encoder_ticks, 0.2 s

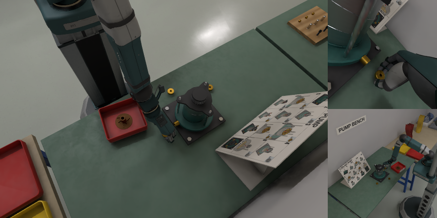R joints -11 63 107 -26 0, 580 119 15, 0 0 -100, 98 20 0, 23, tips 16 29 124, 24 67 125, 6 67 124. Torso joints 810. Base. Camera 841 -34 837, -39 22 -89, 48 88 0
1920,2762,3262,1748,2047,23,16,29,124,24,67,125,6,67,124,810,0,0,2048

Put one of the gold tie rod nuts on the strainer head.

1920,2760,3263,1748,2047,8,16,36,122,23,62,123,6,62,123,810,0,0,2048
